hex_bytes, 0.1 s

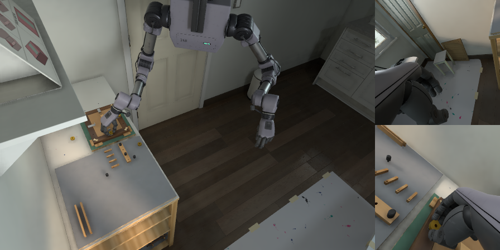R -370 1079 905, -1 100 -3, -80 -3 -60, 17, tips 15 31 124, 22 63 125, 5 63 125, -12 42 56, -28 40 51. L 446 940 772, -1 100 0, 14 1 99, 34, tips 15 -23 124, 23 -71 125, 5 -71 125, -11 -40 66, -27 -38 60. Base. Camera 1142, 6 73 68, 100 -8 0

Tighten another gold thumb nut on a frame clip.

8048058038037E0A8FF9E800800800800800800800800800800800800800800800800800800800800800A54800800800800800800800800800800800800800800800800800800
